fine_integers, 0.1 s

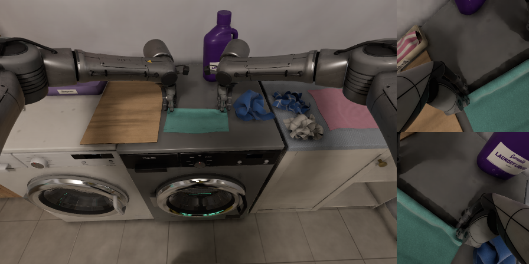R 716 -97 27, -41 0 -91, 91 0 -41, 0, tips 18 47 132, 24 61 136, 6 59 134, -12 55 131. L 716 109 26, -40 0 -91, -91 -1 40, 0, tips 18 -47 132, 25 -62 135, 6 -60 135, -11 -56 132. Base. Head 0 49. Camera 136 0 550, 65 0 -76, 0 -100 0
71642,-9698,2653,-19891,-19962,4250,0,1815,4717,13233,2423,6053,13568,606,5907,13422,-1177,5538,13129,71600,10877,2623,19981,-19853,-4192,0,1820,-4748,13228,2520,-6166,13521,641,-6028,13452,-1108,-5609,13154,0,0,0,2,8514

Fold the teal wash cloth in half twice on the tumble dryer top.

72010,-9686,2582,-19908,-19816,4315,0,1913,6108,12637,2247,4906,13135,591,5507,13242,-1179,5533,13131,71995,10974,2517,19997,-19851,-4179,0,1920,-6135,12709,2304,-5118,13106,626,-5566,13254,-1110,-5604,13156,3,-2,-1,5,8518
